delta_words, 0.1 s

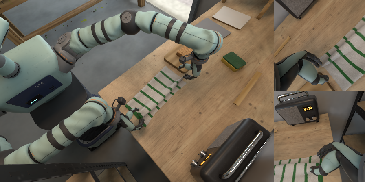R -36 557 168, 50 62 61, 34 51 -79, 36, tips 13 15 105, 18 63 105, 4 64 105. L 168 557 370, -46 77 45, -58 -64 51, 36, tips 13 -15 105, 17 -64 105, 4 -64 105. Camera 628, -7 89 45, 100 8 0

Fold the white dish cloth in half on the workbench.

R down 2 away 2 tipnear 2 ccw 2 open 9t500493500i500506501m500506500 L right 0 open 1t500501501i500499500m500500500
